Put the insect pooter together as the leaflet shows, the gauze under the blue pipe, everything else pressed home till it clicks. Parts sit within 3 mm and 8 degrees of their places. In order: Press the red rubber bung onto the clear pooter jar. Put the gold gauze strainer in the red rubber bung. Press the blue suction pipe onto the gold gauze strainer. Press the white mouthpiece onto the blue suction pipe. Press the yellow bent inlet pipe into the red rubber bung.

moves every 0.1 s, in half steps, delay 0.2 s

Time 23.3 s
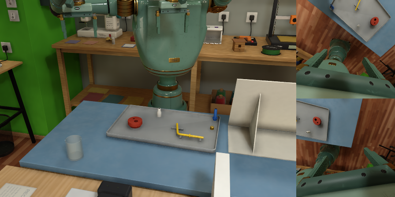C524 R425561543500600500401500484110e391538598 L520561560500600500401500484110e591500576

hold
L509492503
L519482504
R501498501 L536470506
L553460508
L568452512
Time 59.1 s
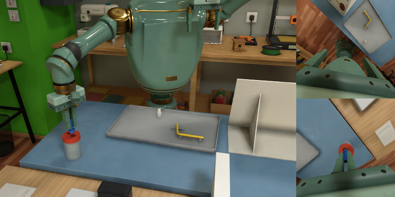C524 R431616456500600500433501426011e417574526 L550556543500600500404500472110e617509571

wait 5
R501498501
hold
hold
hold
R501500501
R503506500
R503512500
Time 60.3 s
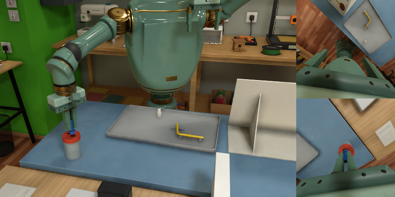C524 R431617456500600500433500426011e417574526 L550556543500600500404500472110e617509571

R501514501
R501514501
R499514501
R500514500
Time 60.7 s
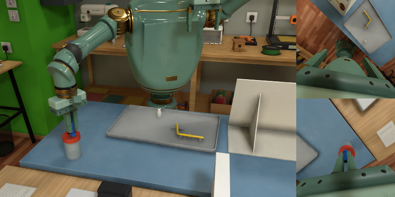C524 R431619456500600500433500426011e417575526 L550556543500600500404500472110e617509571

R500512500
R501514501
R500518500
R500520500
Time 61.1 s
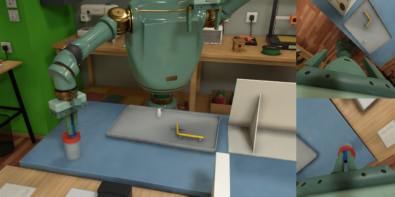C524 R431621456500600500433500426011e418576526 L550556544500600500404500472110e617509571

R500522500
R500522500500500500500
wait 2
R500514500
R500506500500500500519
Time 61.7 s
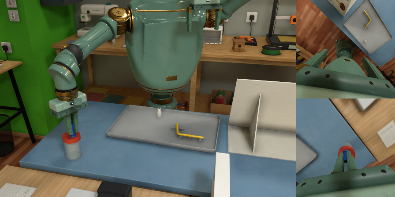C524 R431621456500600500433500426011e418576526 L551556544500600500404500472110e617509571

hold
hold
R500496500
R501492501
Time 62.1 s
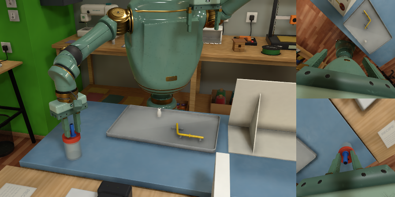C524 R431622455500600500433500426030e417576526 L550556543500600500404500472110e617509571

R500476500
R501456501
R512436511500504500500
R526430525500508500504
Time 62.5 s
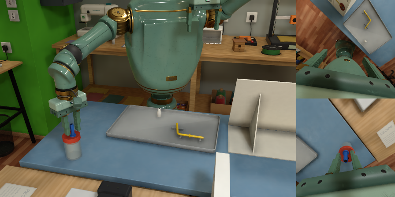C524 R431619455500600500433500426030e417576526 L550556543500600500404500472110e617509571

R547450547500510500500
R565478566501512499497
R575500575503514500500
R579506577503516500500
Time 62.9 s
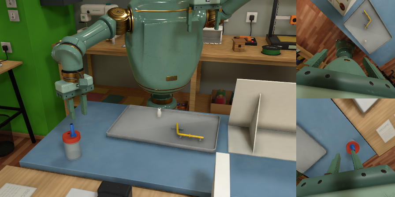C524 R438607462500600499429499430034e413571528 L550556543500600500404500472110e617509571

R580510578501518499500
R580512578503518497500
R579516579503518497500
R579520579501518499503
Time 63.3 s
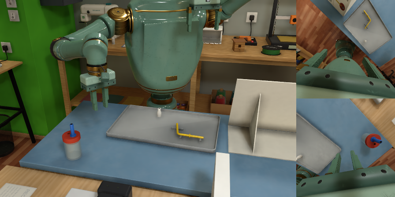C524 R454609478500600498421499439031e408570531 L550556543500600500404500472110e617509571

R582522576501518499500e514514491
R583524575501518499500e526520484
R583526575503518500500
R580526575503516500500
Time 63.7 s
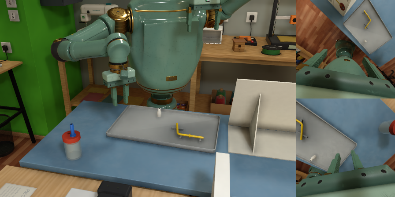C524 R471613494500600499414499449034e409571531 L550556543500600500404500472110e617509571

R580528575501516499500
R582532576500516497500
R579534574501514499500
R573532571501512499500e562534478
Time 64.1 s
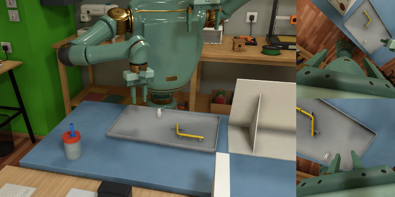C524 R487619509500600499408499460034e417574526 L550556543500600500404500472110e617509571

R564532557501510499500
R554532548501506499500
R536528531
R520524519
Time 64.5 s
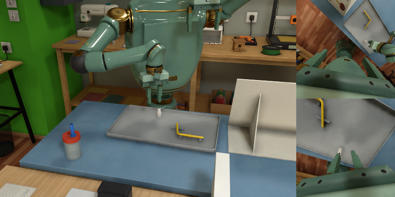C524 R502626523500600500405500468034e429580521 L550556543500600500404500472110e617509571

R509520508
R502514504
R500506500
hold
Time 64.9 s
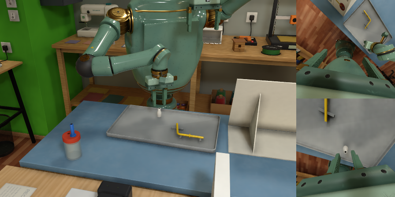C524 R506631526500600500405500469034e434585521 L550556543500600500404500472110e617509571

R500500500500502500500
hold
hold
hold
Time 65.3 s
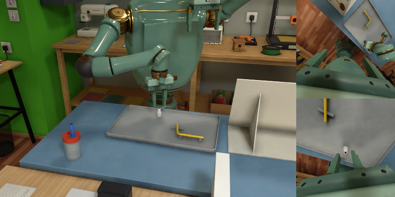C524 R506631526500600500405500469034e434585521 L550556543500600500404500472110e617509571

R500522500
R500544500
R500548500
R500536500e498532520
R500524503e499524516
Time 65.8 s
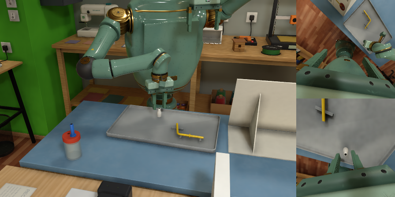C524 R506636526500600500405500469034e434588523 L550556543500600500404500472110e617509571

R500516503
hold
R500502500
hold
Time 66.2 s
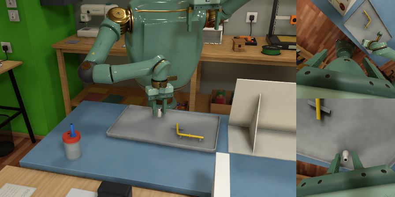C524 R506642526500600500405500469034e434593526 L550556543500600500404500472110e617509571

R499498501499500499466
hold
R500500500
R500500500
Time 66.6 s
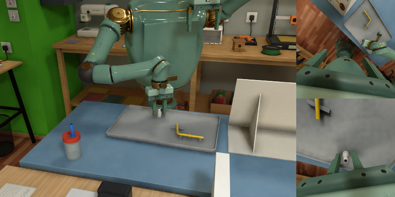C524 R506642526500600500405500469019e434593526 L550556543500600500404500472110e617509571

R497490497
R491476492
R478460480
R458450463
